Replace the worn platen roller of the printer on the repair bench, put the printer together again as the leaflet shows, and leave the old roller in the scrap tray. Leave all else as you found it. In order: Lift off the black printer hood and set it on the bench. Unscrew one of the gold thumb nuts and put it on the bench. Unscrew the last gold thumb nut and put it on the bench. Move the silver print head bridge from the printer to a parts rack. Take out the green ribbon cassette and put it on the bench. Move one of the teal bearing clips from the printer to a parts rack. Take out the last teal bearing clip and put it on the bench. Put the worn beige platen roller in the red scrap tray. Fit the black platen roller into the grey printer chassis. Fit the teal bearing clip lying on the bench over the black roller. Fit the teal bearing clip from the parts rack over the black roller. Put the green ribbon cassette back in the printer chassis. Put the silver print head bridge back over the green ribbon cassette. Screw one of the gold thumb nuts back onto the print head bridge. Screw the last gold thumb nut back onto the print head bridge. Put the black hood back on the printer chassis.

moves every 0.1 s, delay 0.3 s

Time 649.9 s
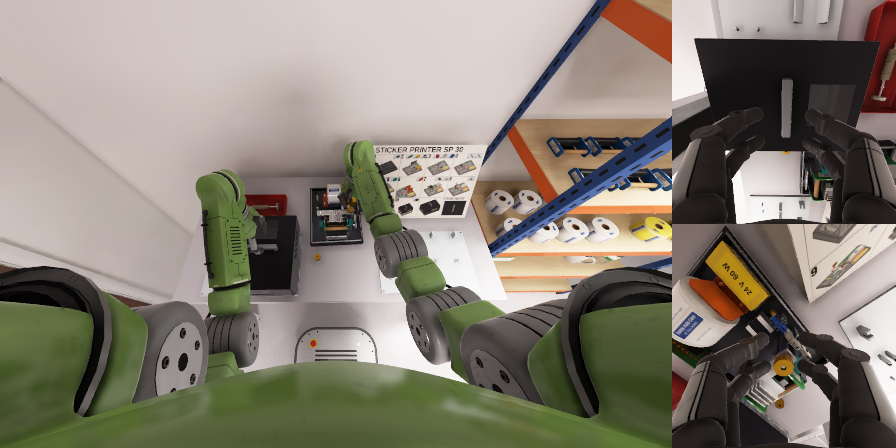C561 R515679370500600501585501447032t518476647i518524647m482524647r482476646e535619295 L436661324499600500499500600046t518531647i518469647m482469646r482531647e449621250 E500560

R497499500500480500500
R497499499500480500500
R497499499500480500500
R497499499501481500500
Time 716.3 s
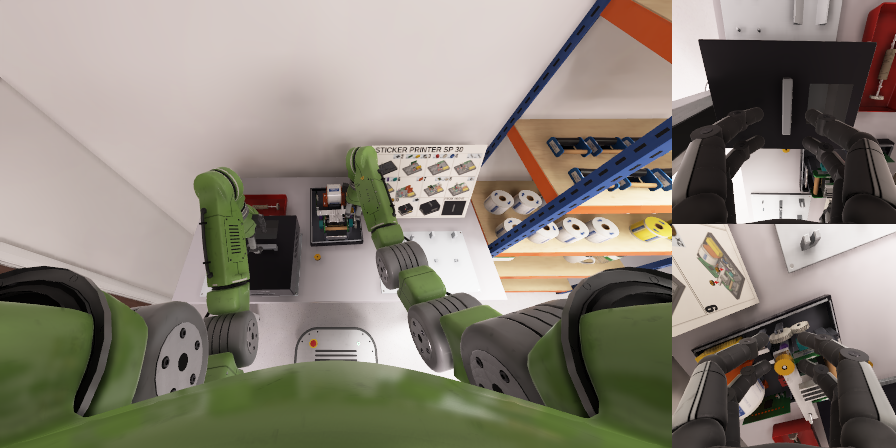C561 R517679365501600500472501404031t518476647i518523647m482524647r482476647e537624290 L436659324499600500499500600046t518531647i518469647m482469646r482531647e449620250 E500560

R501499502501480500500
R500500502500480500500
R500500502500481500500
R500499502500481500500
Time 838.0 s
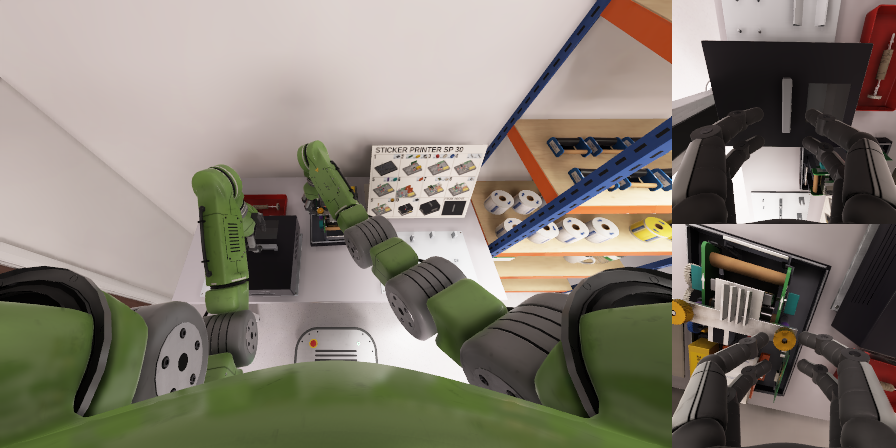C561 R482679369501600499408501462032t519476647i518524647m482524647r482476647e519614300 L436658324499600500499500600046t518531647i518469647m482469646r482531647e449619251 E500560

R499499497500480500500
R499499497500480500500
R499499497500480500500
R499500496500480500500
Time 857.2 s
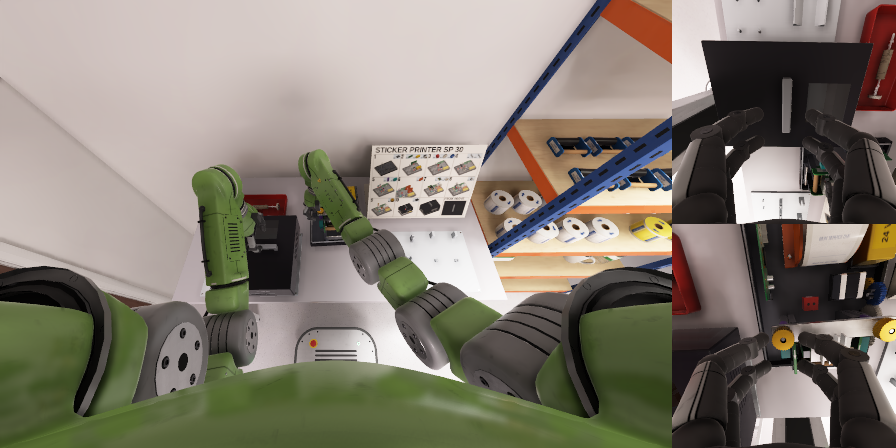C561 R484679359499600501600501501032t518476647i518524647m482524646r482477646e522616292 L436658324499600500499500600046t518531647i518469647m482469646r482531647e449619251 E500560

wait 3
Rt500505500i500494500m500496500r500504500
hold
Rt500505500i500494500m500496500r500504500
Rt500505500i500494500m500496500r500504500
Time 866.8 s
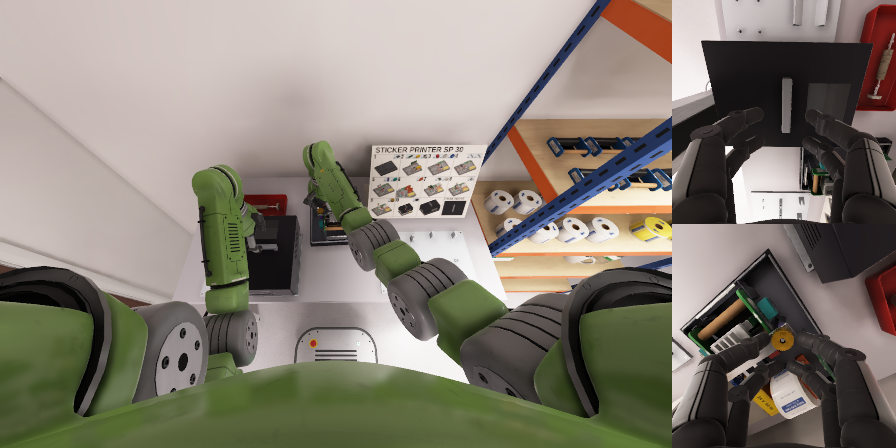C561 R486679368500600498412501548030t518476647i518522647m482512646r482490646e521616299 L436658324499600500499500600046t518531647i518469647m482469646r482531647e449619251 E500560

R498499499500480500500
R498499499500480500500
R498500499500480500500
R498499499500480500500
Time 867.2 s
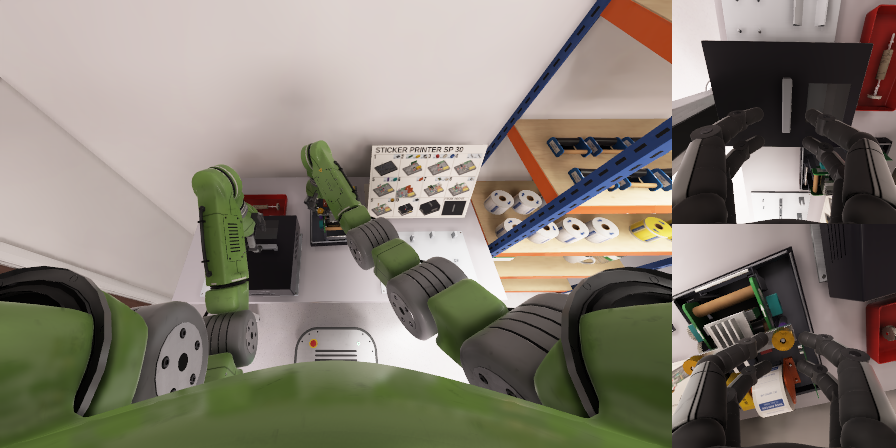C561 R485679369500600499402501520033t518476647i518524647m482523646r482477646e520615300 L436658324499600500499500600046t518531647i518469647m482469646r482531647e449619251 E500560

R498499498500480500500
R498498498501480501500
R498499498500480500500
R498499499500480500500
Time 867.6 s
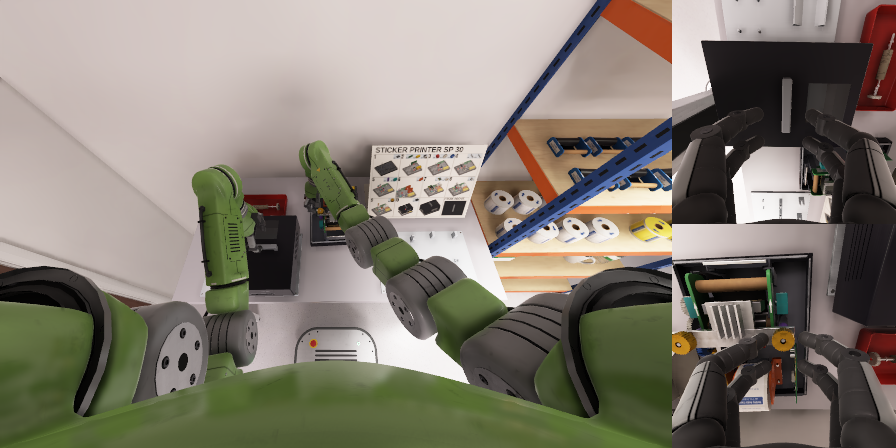C561 R483679369501600499400501491032t518476647i518524647m482523646r482477646e519614300 L436658324499600500499500600046t518531647i518469647m482469646r482531647e449619251 E500560

R498499499500480500500
R498500497500479500500
R498499497501479500500
R499499497501480500500
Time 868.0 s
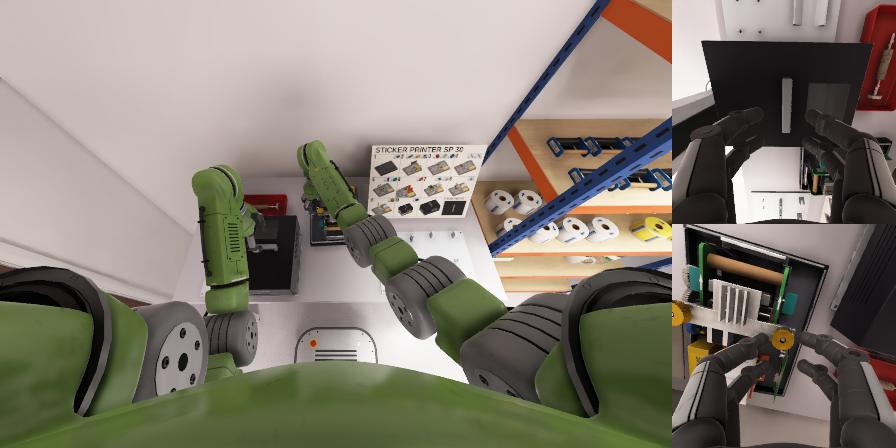C561 R482679369501600499407501463032t518476647i518524647m482524646r482477646e518613300 L436658324499600500499500600046t518531647i518469647m482469646r482531647e449619251 E500560

R499499497500480500500
R498499497500480501500
R498499496500480501500
R499500496500480500500
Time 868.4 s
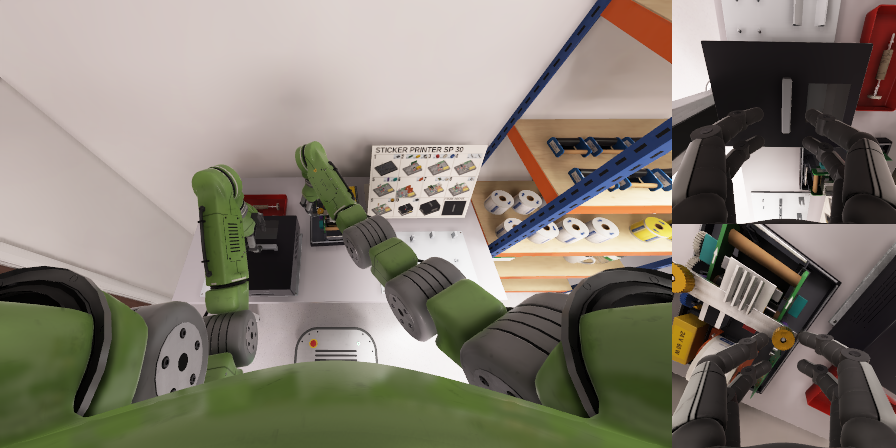C561 R481679368501600500422501438032t518476647i518524647m482524646r482477646e518614300 L436658324499600500499500600046t518531647i518469647m482469646r482531647e449619251 E500560

R500499496500480500500
R500499496500480500500
R500499496500480500500
R500499495500480500500
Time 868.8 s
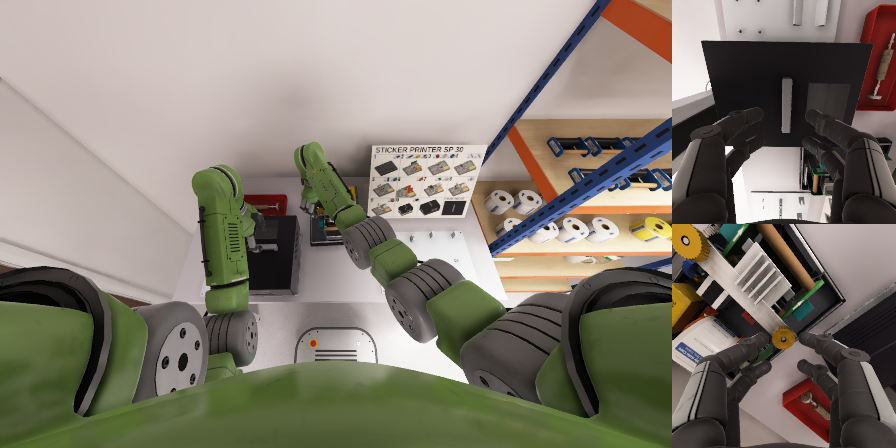C561 R480679367501600500443500418032t518476647i518524647m482524646r482477646e518613299 L436658324499600500499500600046t518531647i518469647m482469646r482531647e449619251 E500560

R500499495500480500500
R500499495500480500500
R500499496500480500500
R501500496500480500500
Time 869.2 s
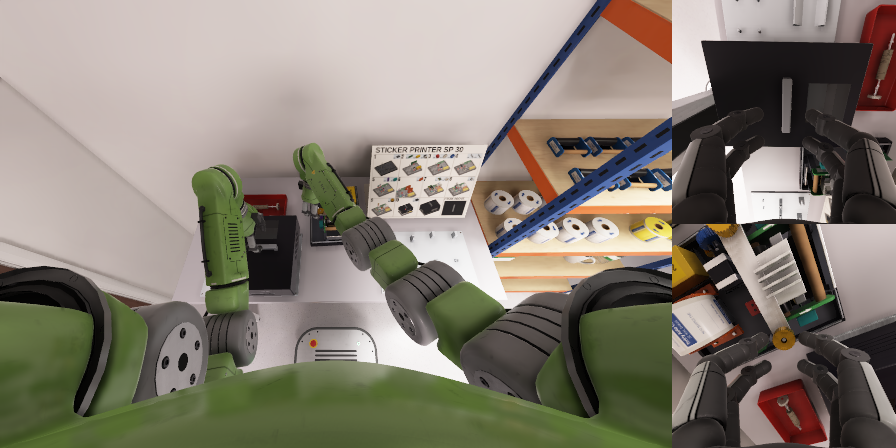C561 R479679366501600500469500405032t518476647i518524647m482524646r482477646e518614298 L436658324499600500499500600046t518531647i518469647m482469646r482531647e449619251 E500560

R502499496501479500500
R502499495501480500500
R502499495500480501500
R502499496500480501500
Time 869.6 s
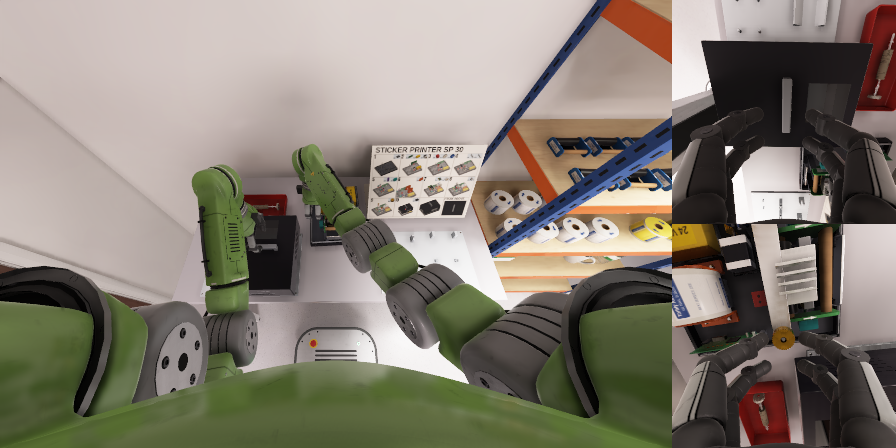C561 R479679364501600500498500400032t518476647i518524647m482524646r482477646e518614298 L436658324499600500499500600046t518531647i518469647m482469646r482531647e449619251 E500560

R502500496500480500500
R502499496500480500500
R502499496500480500500
R503499496500480500500
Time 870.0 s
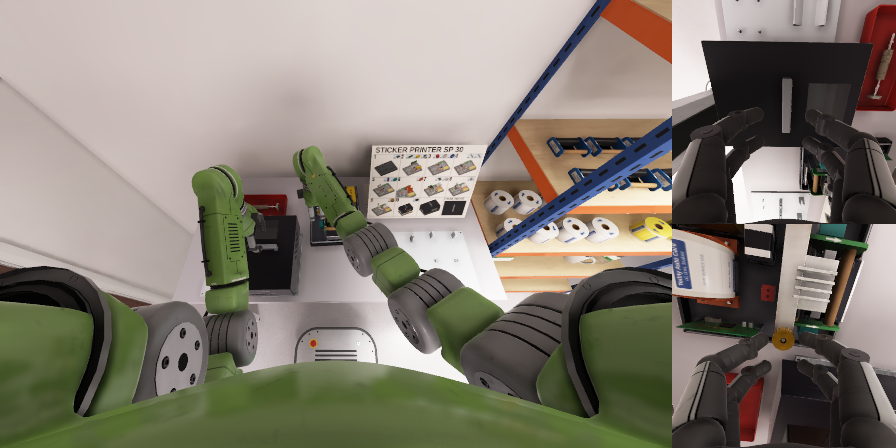C561 R479679363500600501527501404032t518476647i518524647m482524646r482477646e519615296 L436658324499600500499500600046t518531647i518469647m482469646r482531647e449619251 E500560

R503499496500480500500
R503500496500480500500
R503499496500480500500
R503498497500479500500
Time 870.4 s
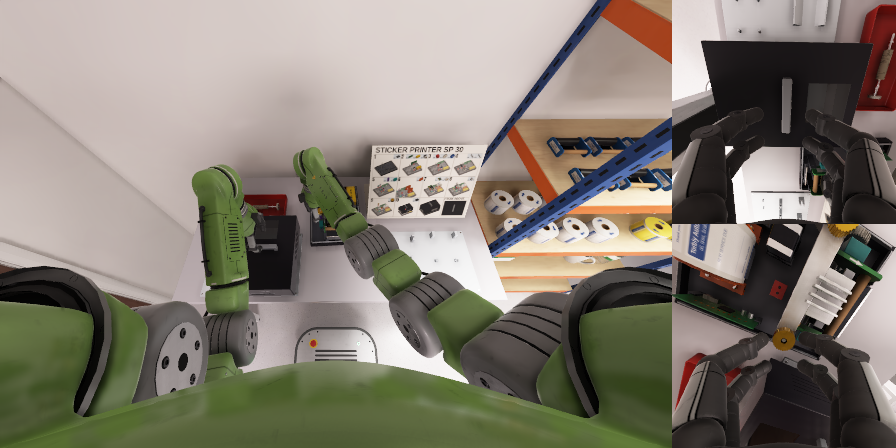C561 R480679362500600501553501415032t518476647i518524647m482524646r482477646e519616295 L436658324499600500499500600046t518531647i518469647m482469646r482531647e449619251 E500560

R503499497500480500500
R503499497500480500500
R503500497500480500500
R504500498500480500500
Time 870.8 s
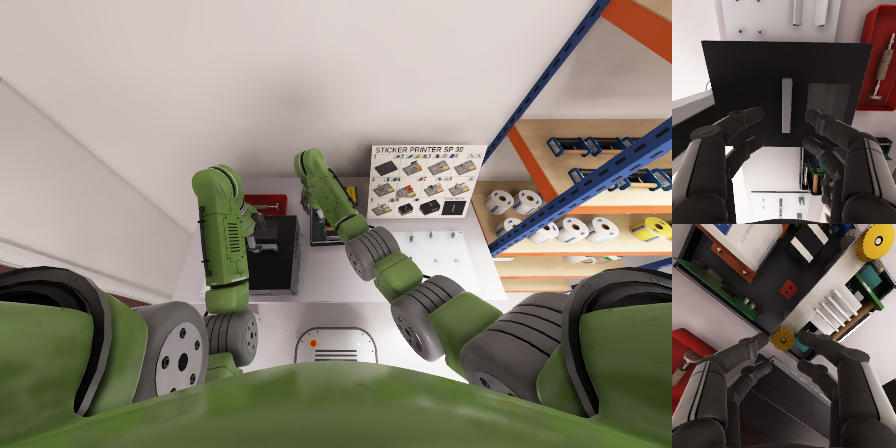C561 R481679360500600501576501434032t518476647i518524647m482524646r482477646e520616294 L436658324499600500499500600046t518531647i518469647m482469646r482531647e449619251 E500560

R504500498500480500500
R504499498500480500500
R504499498500480501500
R504499498501480501500
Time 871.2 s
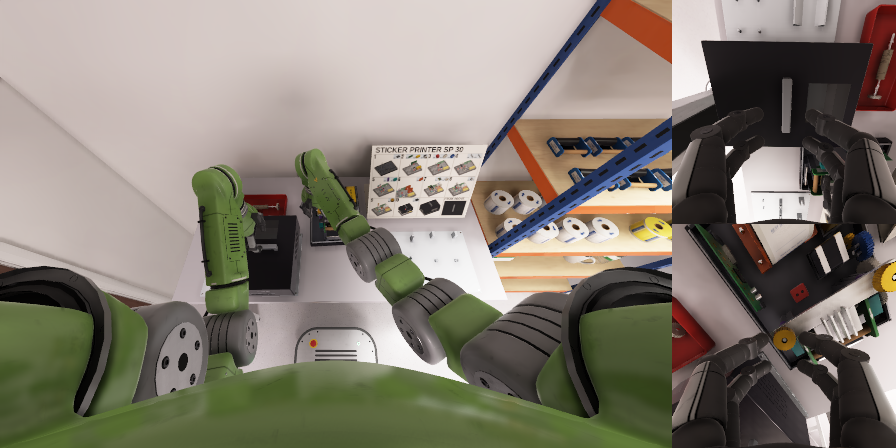C561 R482679360500600501591501459032t518476647i518524647m482524646r482477646e520616293 L436658324499600500499500600046t518531647i518469647m482469646r482531647e449619251 E500560

R504499498501479500500
R503499498500484500500
R502499499500492500500
hold
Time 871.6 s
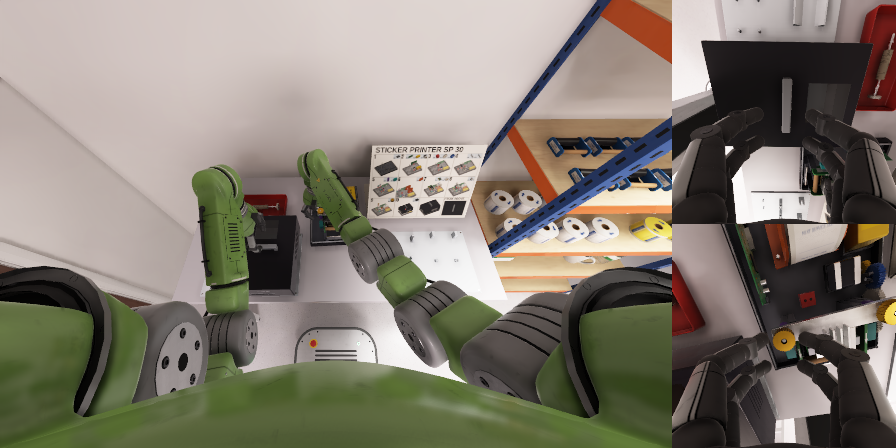C561 R483679359499600501599501487032t518476647i518524647m482524646r482477646e521616292 L436658324499600500499500600046t518531647i518469647m482469646r482531647e449619251 E500560

R501499499500500500500
hold
Rt500505500i500494500m500496500r500504500
hold
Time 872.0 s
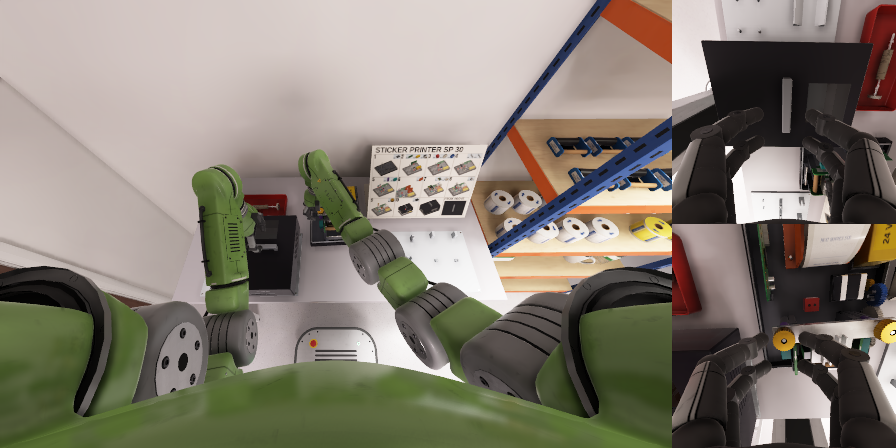C561 R484679359499600501600501501032t518476647i518524647m482524646r482477646e522616292 L436658324499600500499500600046t518531647i518469647m482469646r482531647e449619251 E500560

Rt500505500i500494500m500496500r500504500
Rt500505500i500494499m500496500r500504500
Rt500505500i500499499m500496500r500504500
R500499499t500500499m500496500r500504500
Rt500499499m500496500r500504500
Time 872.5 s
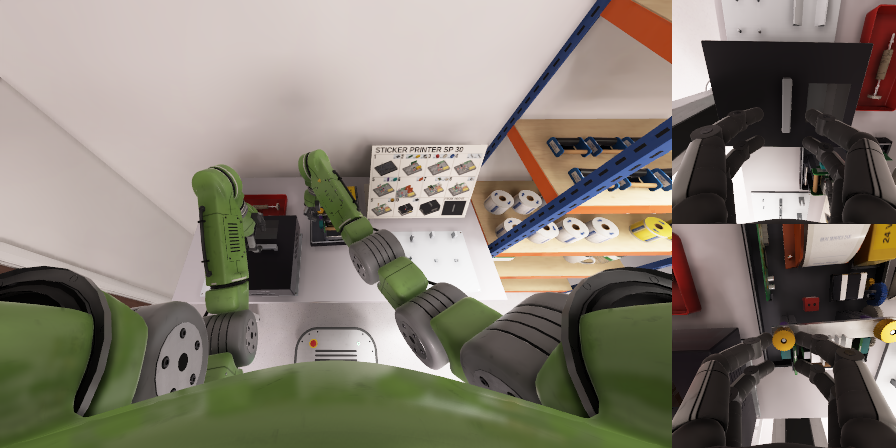C561 R484679359499600501600501501023t518481647i518520647m482520646r482480646e522616292 L436658324499600500499500600046t518531647i518469647m482469646r482531647e449619251 E500560

Rm500496500r500504500
Ri500499500m500496500r500504500
Rm500496500r500504500
Rm500496500r500504500
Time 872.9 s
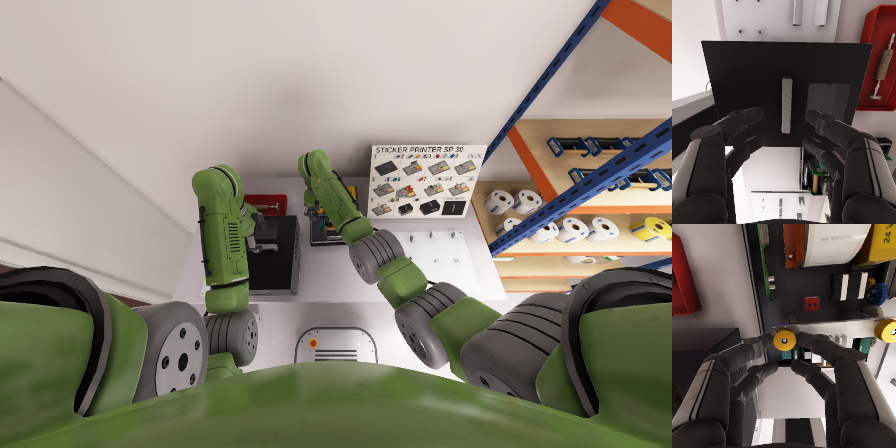C561 R484679359499600501600501501023t518481646i518520647m482515646r482485646e522616292 L436658324499600500499500600046t518531647i518469647m482469646r482531647e449619251 E500560

Rm500496500r500504500
Rm500495500r500504500
Rm500495500r500504500
Rm500496500r500505500
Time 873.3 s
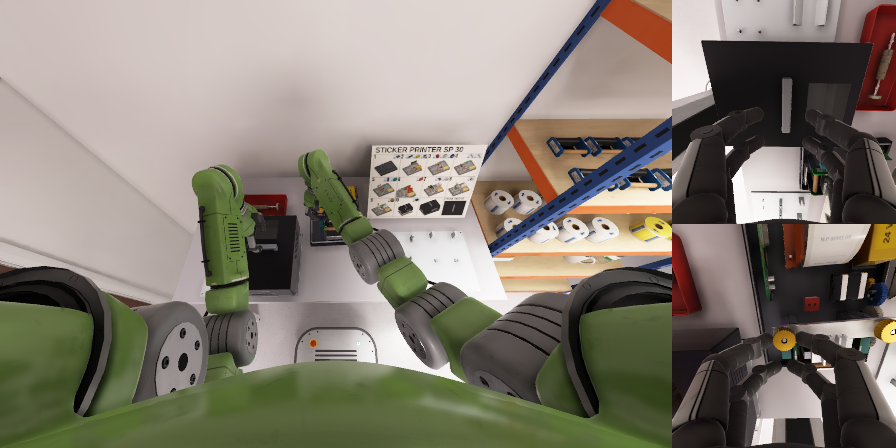C561 R484679359499600501600501501024t518481646i518521647m482510646r482490646e522616292 L436658324499600500499500600046t518531647i518469647m482469646r482531647e449619251 E500560

Rt500503499i500494498m500496498r500504498
Rt500506498i500489496m500492495r500508495
Rt500508497i500486495m500489494r500511494
hold
Rt500507498
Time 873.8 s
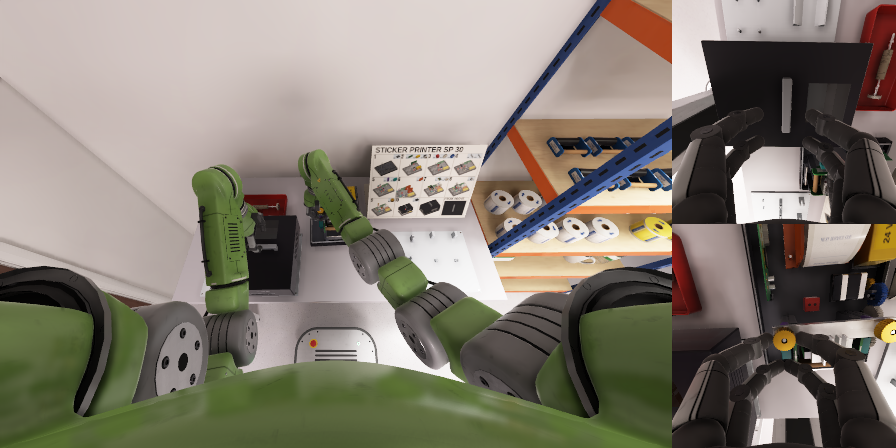C561 R484679359499600501600501501021t518482646i518519646m482506646r482494646e522616292 L436658324499600500499500600046t518531647i518469647m482469646r482531647e449619251 E500560

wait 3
R500499499500504500500
R499499499500512500500
R498499499500517500500
R498499499500519500500
R498499499500520500500
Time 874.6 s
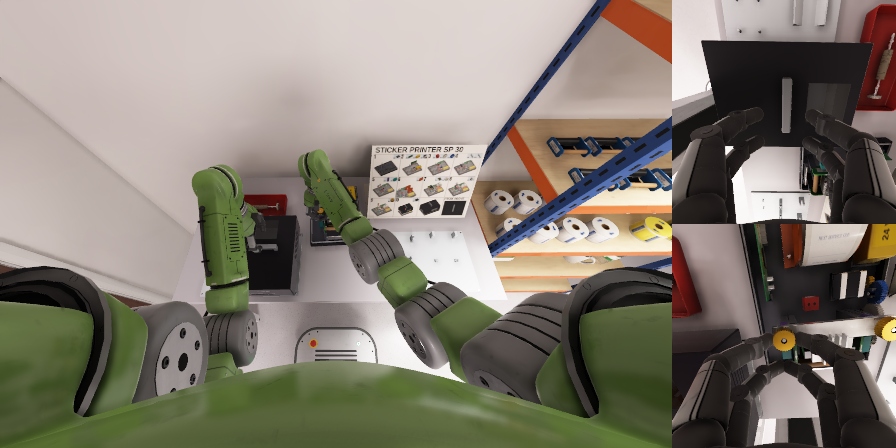C561 R483679359499600501600501497020t518483646i518519646m482506646r482494645e522616292 L436658324499600500499500600046t518531647i518469647m482469646r482531647e449619251 E500560

R498499500500520500500
R498499500500520500500
R498499500500519500500
R499499500501519500500
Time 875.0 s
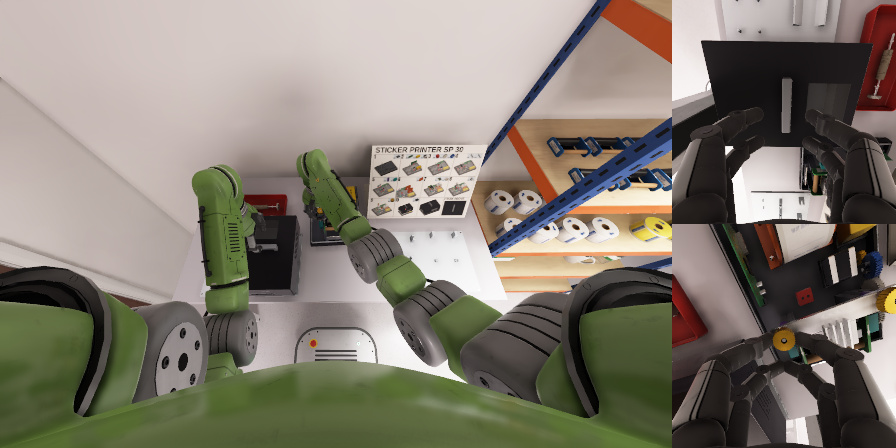C561 R482679359499600501595501470020t518483646i518518646m482506646r482494645e521616293 L436658324499600500499500600046t518531647i518469647m482469646r482531647e449619251 E500560

R499499500501519500500
R499499501500520500500
R498499501500520500500
R498499501500520500500
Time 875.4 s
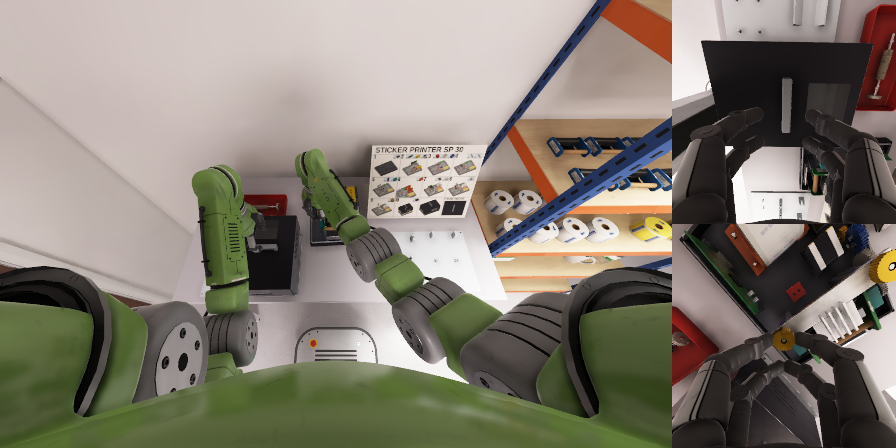C561 R481679360499600501583501445020t518482646i518518646m482506646r482494645e520616293 L436658324499600500499500600046t518531647i518469647m482469646r482531647e449619251 E500560

R499499501500519500500
R499499501500519500500
R499499501500520500500
R499499501500520500500
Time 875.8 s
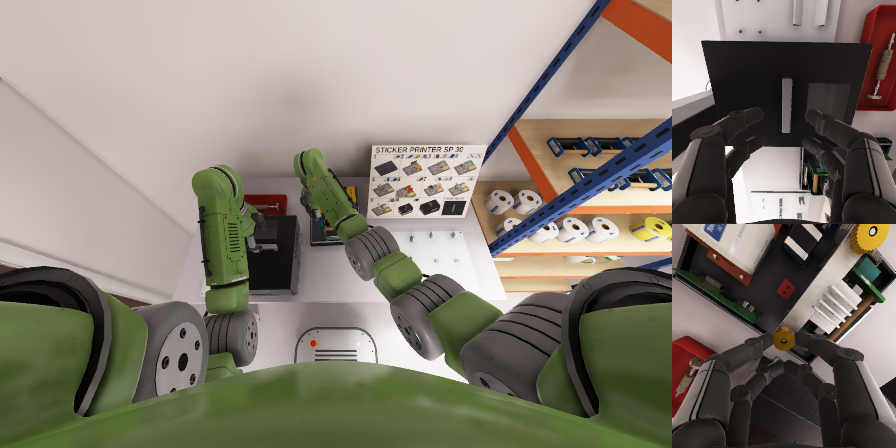C561 R480679361500600501564501423020t518482646i518518646m482506646r482494645e519616294 L436658324499600500499500600046t518531647i518469647m482469646r482531647e449619251 E500560

R500499501500519500500
R500499502500519500500
R500499502500520500500
R500499502500520500500
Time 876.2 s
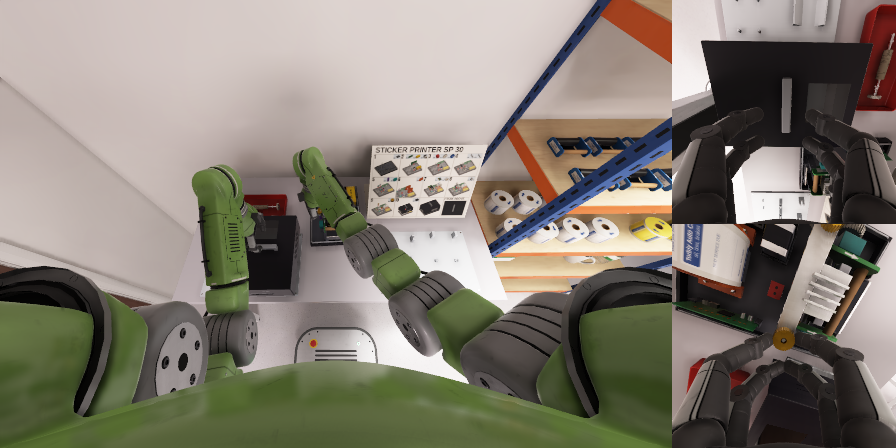C561 R479679362500600501541501409020t518482646i518518646m482506646r482494645e519616295 L436658324499600500499500600046t518531647i518469647m482469646r482531647e449619251 E500560

R500499501500519500500
R501499501500519500500
R501499502500520500500
R501499502500520500500t500508497i500489497
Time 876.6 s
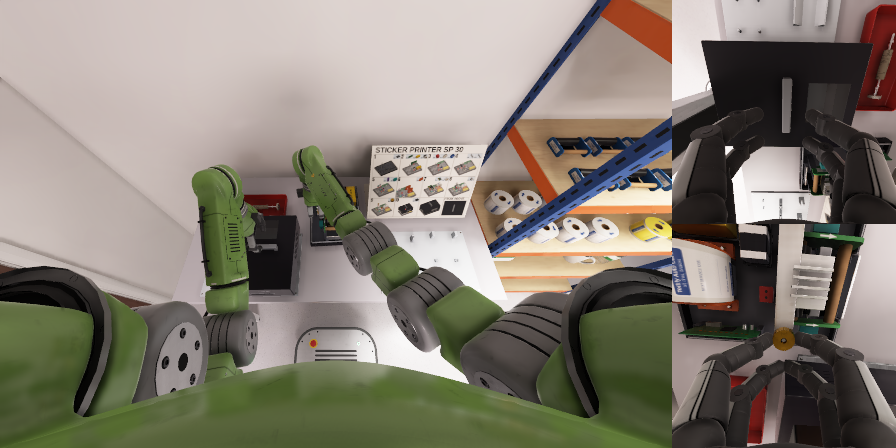C561 R479679363501600501514500401020t518482646i518518646m482506646r482494645e518615297 L436658324499600500499500600046t518531647i518469647m482469646r482531647e449619251 E500560

R501499501500520500500
R502499501500519500500
R502499501500519500500
R502499502500520500500
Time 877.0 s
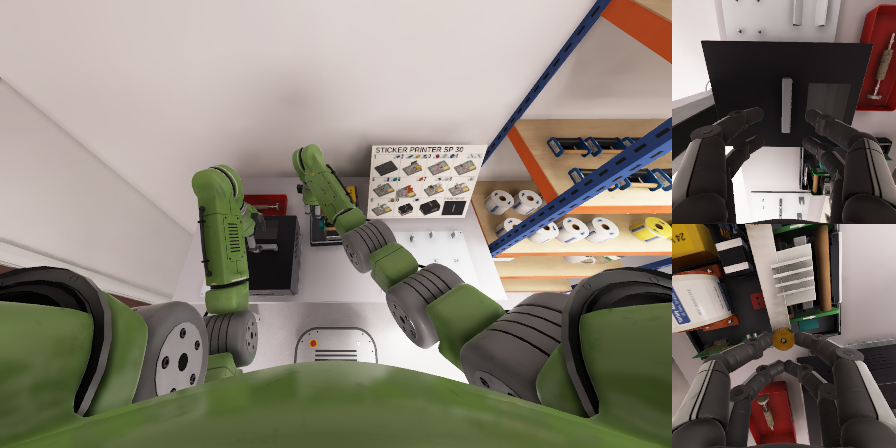C561 R479679365501600500486500401019t518482646i518518646m482506646r482494645e518614298 L436658324499600500499500600046t518531647i518469647m482469646r482531647e449619251 E500560

R502499501500520500500
R503499501500520500500
R503499501500519500500
R503499501500519500500
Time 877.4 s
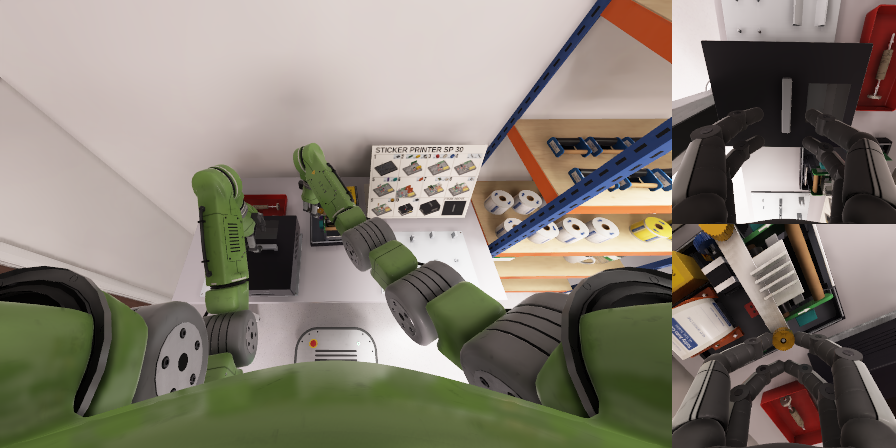C561 R479679366501600500459500409019t518482646i518518647m482506646r482494645e518614298 L436658324499600500499500600046t518531647i518469647m482469646r482531647e449619251 E500560

R503499501501519500500
R503499500501520500500
R503499500500520500500
R504499500500520500500
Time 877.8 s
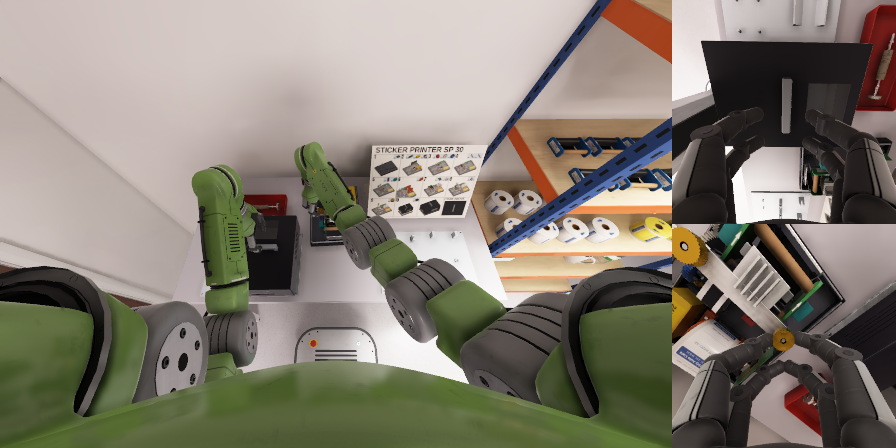C561 R480679367501600499435500424019t518482646i518518647m482506646r482494645e518614299 L436658324499600500499500600046t518531647i518469647m482469646r482531647e449619250 E500560

R504499500500519500500
R504499500500519500500
R504498500500520500500
R504498500500520500500
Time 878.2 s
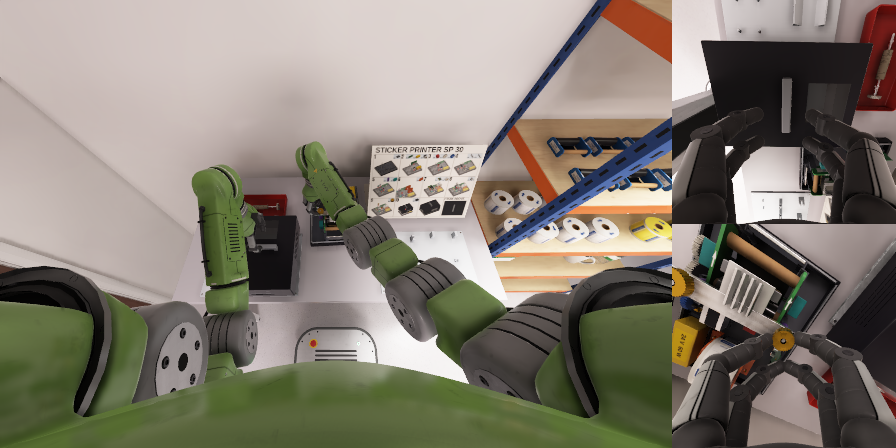C561 R481679368501600500417501445019t518482646i518518647m482506646r482494645e518614299 L436658324499600500499500600046t518531647i518469647m482469646r482531647e449619250 E500560

R504499500500520500500
R504499499500519500500
R504499499500519500500
R504499498500519500500
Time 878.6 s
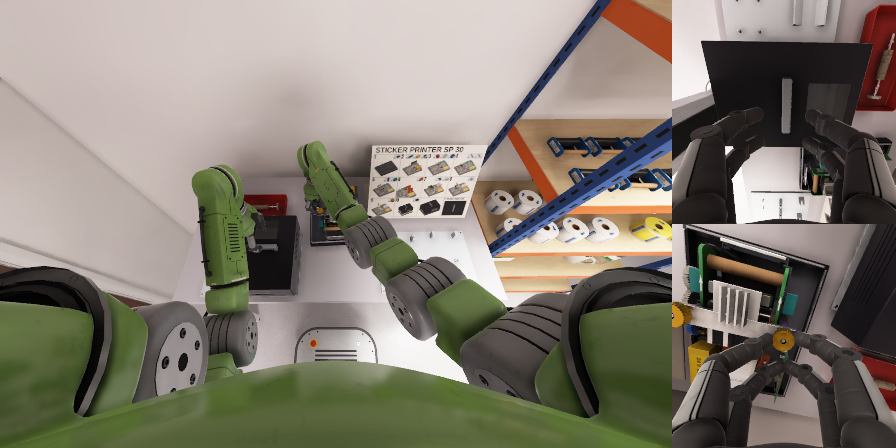C561 R482679368501600499405501470019t518482646i518518647m482506646r482494645e519614300 L436658324499600500499500600046t518531647i518469647m482469646r482531647e449619250 E500560

R504499498500520501500
R504499498500520501500
R504499498500519500500
R504499498500519500500
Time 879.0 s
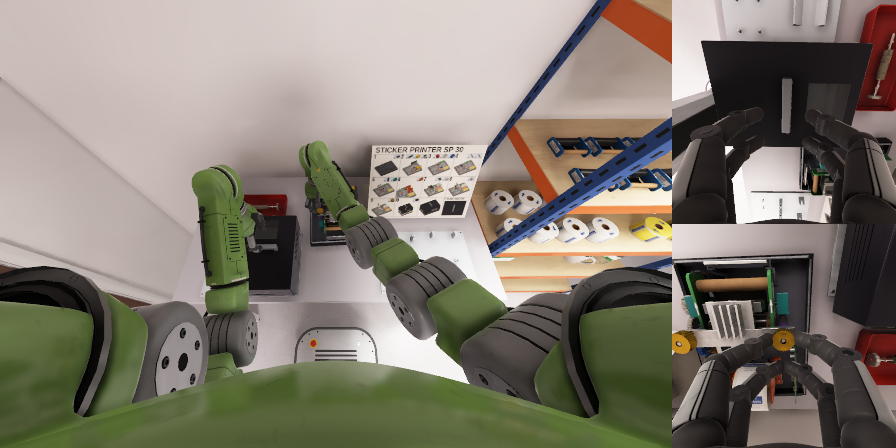C561 R484679369501600499400501498019t518482646i518518647m482506646r482494645e519615300 L436658324499600500499500600046t518531647i518469647m482469646r482531647e449619250 E500560

R504499497500520500500
R504499497500520500500
R503499497500519500500
R503499497500519500500i499489496
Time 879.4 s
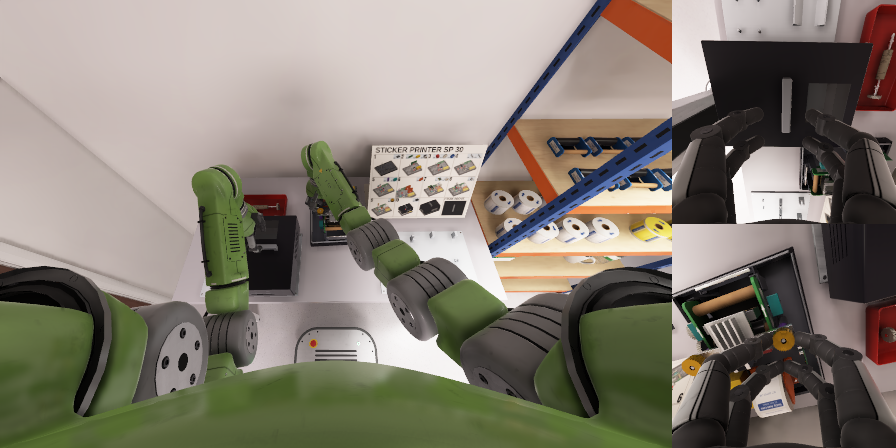C561 R485679368500600499403500525019t518482646i518518647m482506646r482494645e520616299 L436658324499600500499500600046t518531647i518469647m482469646r482531647e449619250 E500560

R503499497500520500500t501509497i499489496
R503499497500516500500i499489496
Ri499489496
Rt500508497i499489496
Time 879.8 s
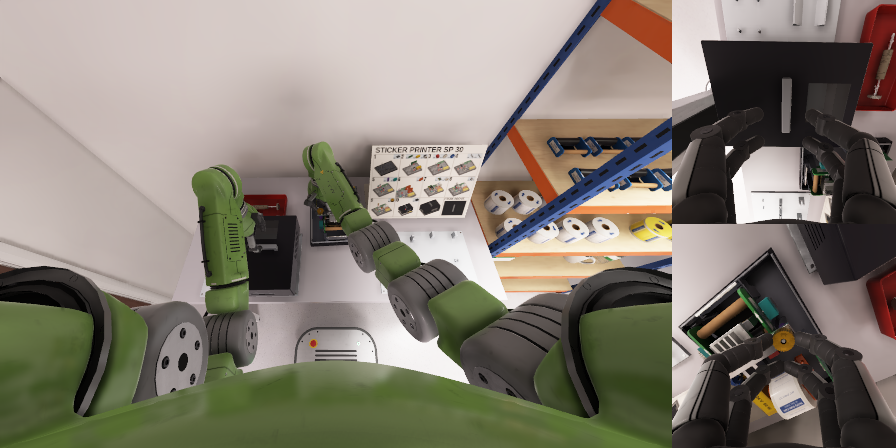C561 R486679368500600499414500551019t518482646i518518647m482506646r482494645e521617298 L436658324499600500499500600046t518531647i518469647m482469646r482531647e449619250 E500560

Ri499489496
Ri499489496
Rt500504499i499494498m500495498r500505498
Rt501500500i500500501m500499500r500501500
Rt500499500i500501500m500501500r500499500
Rt500498500i500501500m500502500r500498500
R500499499500496499500i500502499m500502499r500498499
R499499500500488499500t500497500i500503500m500503500r500497500
R498499501500482500500t500493500i500507500m500512501r500488501
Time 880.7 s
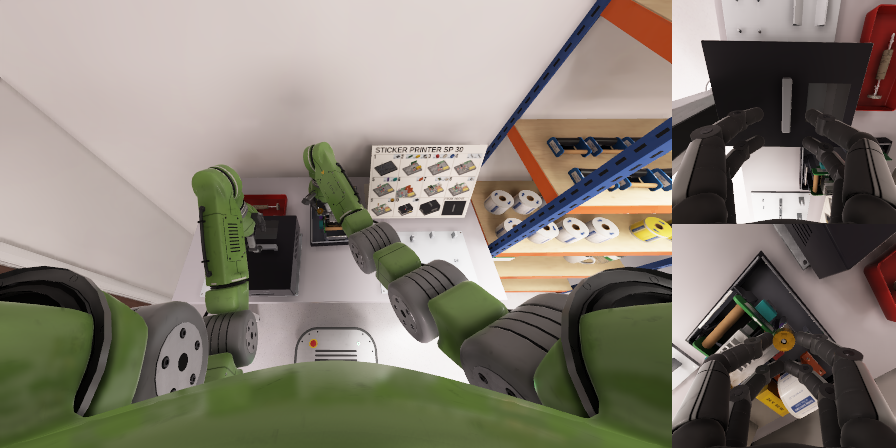C561 R486679368500600499420500560022t519481646i518520647m482507646r482493646e521618298 L436658324499600500499500600046t518531647i518469647m482469646r482531647e449619251 E500560

R498499501500480501500t500495500i500504500m500515501r500486501
R498499500500480500500t500499500i500501499
R498499500500479500500i500499500r500494500
R498499500500479500500i500499500r500497500
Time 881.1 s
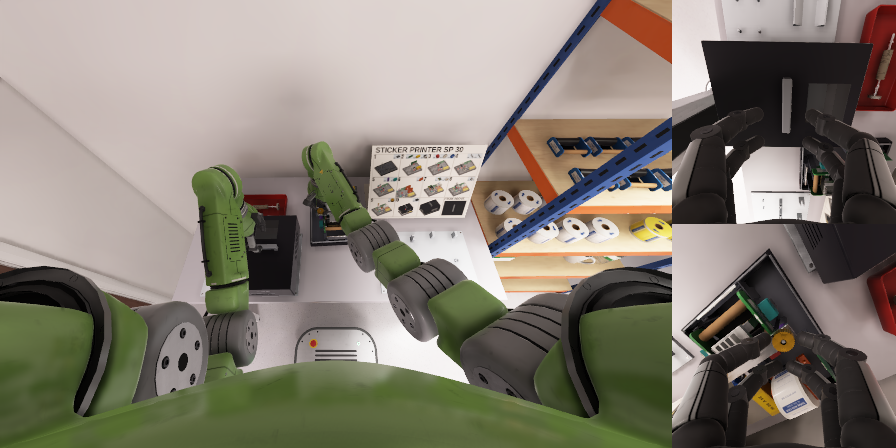C561 R486679368501600498412501548030t518477646i518523647m482511646r482488646e521617299 L436658324499600500499500600046t518531647i518469647m482469646r482531647e449619251 E500560

R498499500500480500500
R497498499501480500500
R498499499500480501500
R498500498500480501500
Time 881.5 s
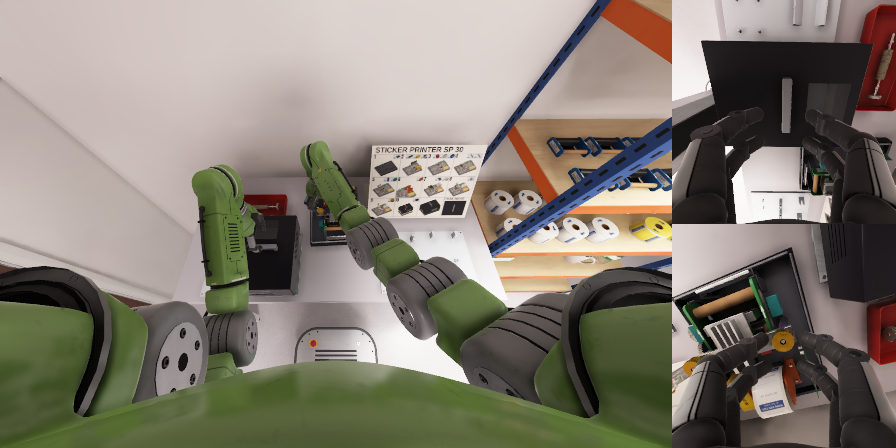C561 R485679369501600498402501520032t518476646i518524647m482523647r482477647e520615300 L436658324499600500499500600046t518531647i518469647m482469646r482531647e449619251 E500560

R499499499500480500500
R498499498500480500500
R498499498500480500500
R498500497500479500500
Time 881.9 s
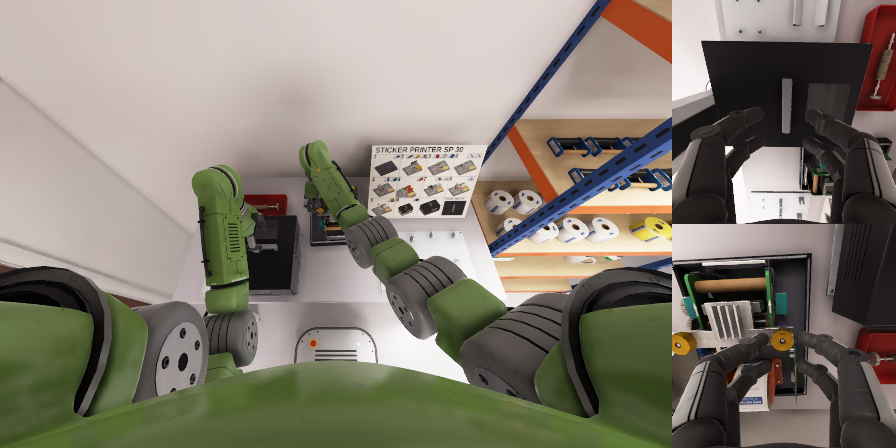C561 R483679369501600499400501492032t518476646i518524647m482523647r482476647e519614300 L436658324499600500499500600046t518531647i518469647m482469646r482531647e449619251 E500560

R498499497500479500500
R498499498501480500500
R498499497501480500500
R498499497500480500500
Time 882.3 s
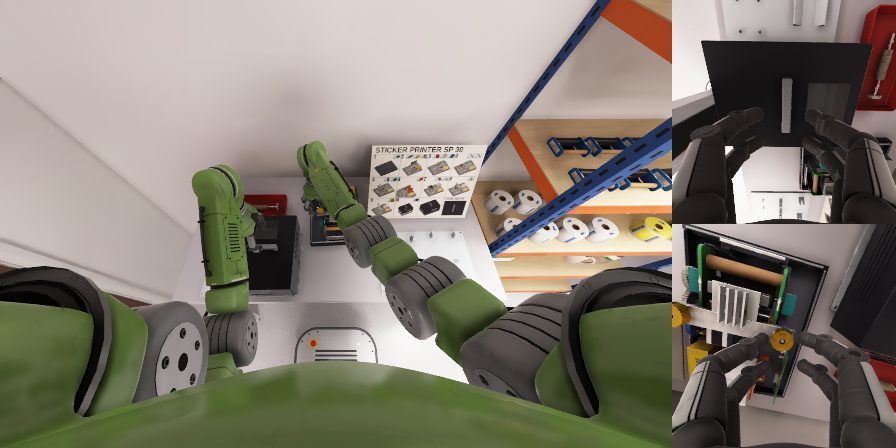C561 R482679368501600499407501463032t518476646i518524647m482523647r482476647e518614300 L436658324499600500499500600046t518531647i518469647m482469646r482531647e449619251 E500560

R498498497500480500500
R498499497500480500500
R499499496500480500500
R500499496500480500500
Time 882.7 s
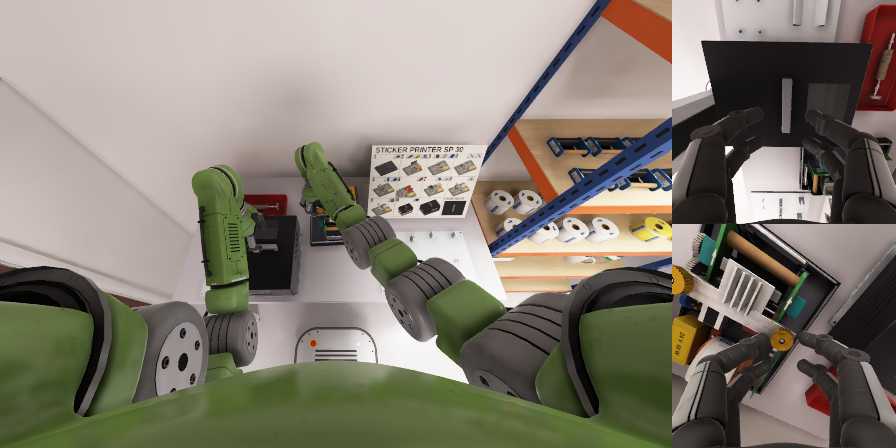C561 R480679367502600500422501438032t518476646i518524647m482523647r482476647e518614300 L436658324499600500499500600046t518531647i518469647m482469646r482531647e449619251 E500560

R500499496500480500500
R500500496500480501500
R500499496500480501500
R501499496500480500500
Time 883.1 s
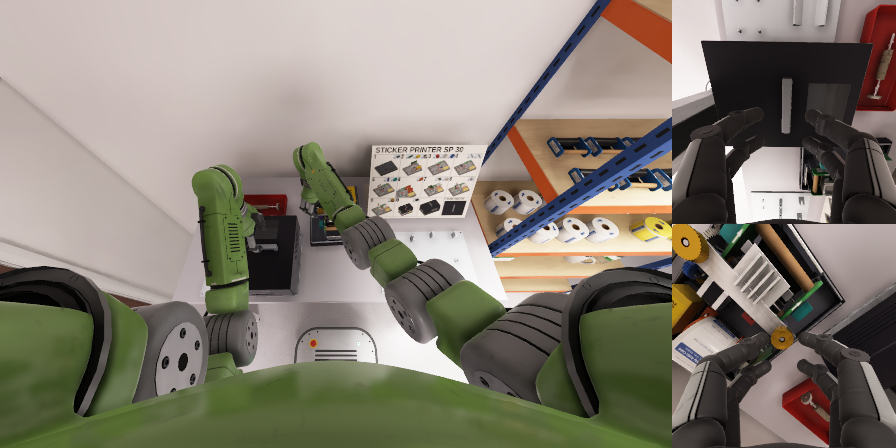C561 R480679367502600500443501418032t518476646i518524647m482523647r482476647e518613299 L436658324499600500499500600046t518531647i518469647m482469646r482531647e449619251 E500560

R500499496500480500500
R500499496500480500500
R500499495500480500500
R501499495500480500500
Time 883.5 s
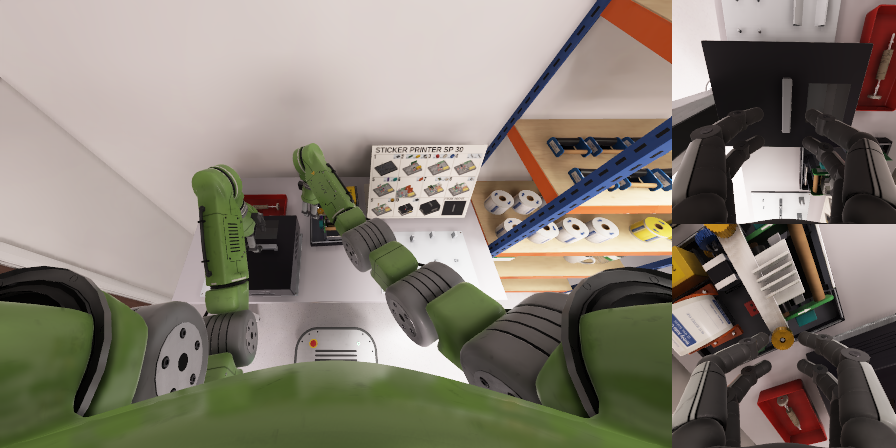C561 R479679365501600500469501405032t518476646i518524647m482523647r482476647e518614298 L436658324499600500499500600046t518531647i518469647m482469646r482531647e449619251 E500560

R501499496500480500500
R501499496500479500500
R501499495500479500500
R502499495500480500500
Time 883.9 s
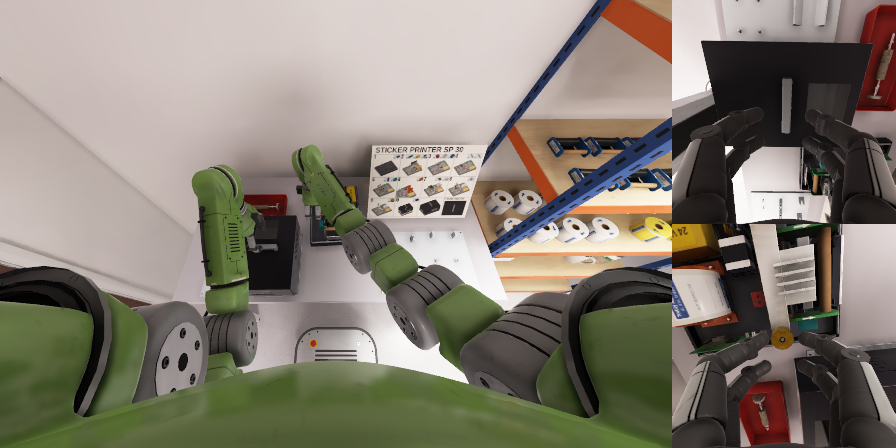C561 R479679364501600501497501400032t518476646i518524647m482523647r482476647e518615297 L436658324499600500499500600046t518531647i518469647m482469646r482531647e449619251 E500560

R502500496500480500500
R502499496500480501500
R502499496500480501500
R503500496500480500500
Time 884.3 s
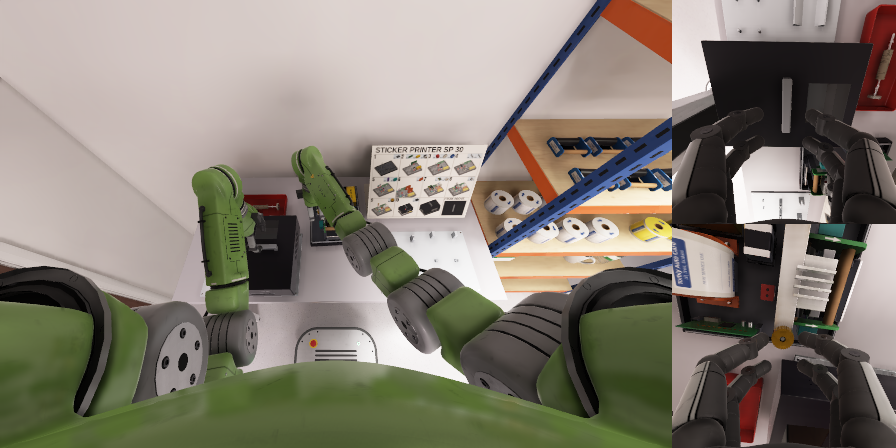C561 R479679362501600501527500404032t518476646i518524647m482523647r482476647e518615296 L436658324499600500499500600046t518531647i518469647m482469646r482531647e449619251 E500560

R503499496500480500500
R503499496500480500500
R503499497500480500500
R503499497500480500500
